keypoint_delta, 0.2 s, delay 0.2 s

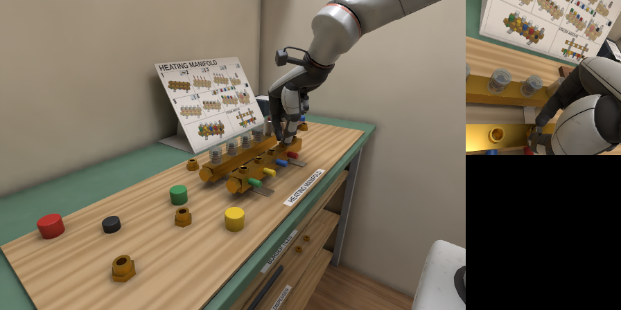R 130 229 633, 0 100 0, -36 0 93, 3, tips 22 50 177, 23 83 178, 10 64 89, -14 61 79, -31 59 72. Base. Camera 321, -1 41 91, 100 2 0

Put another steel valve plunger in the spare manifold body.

R510465533503500491496500508t499492500i499507500m500497511r500497508l501497507 B500500500
